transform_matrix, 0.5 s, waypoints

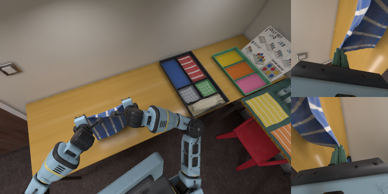R 615 -123 1166, 72 0 -70, 70 0 72, 2. L 612 109 1165, 72 0 -69, -69 0 -72, 2. Base. Camera 251 -48 1943, 41 -22 -89, -41 -91 4
right matrix: 0.004 0.696 0.718 0.615 1.000 -0.002 -0.003 -0.123 -0.001 0.718 -0.696 1.166; gripper: 0.002
left matrix: -0.003 -0.694 0.720 0.612 -1.000 0.005 0.001 0.109 -0.004 -0.720 -0.694 1.165; gripper: 0.002
base: 0.000 0.000 0.000

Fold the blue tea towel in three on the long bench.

right matrix: 0.003 0.640 0.768 0.654 1.000 -0.004 0.000 -0.123 0.003 0.768 -0.640 1.220; gripper: 0.000
left matrix: -0.002 -0.639 0.770 0.650 -1.000 0.000 -0.002 0.108 0.001 -0.770 -0.639 1.222; gripper: 0.000
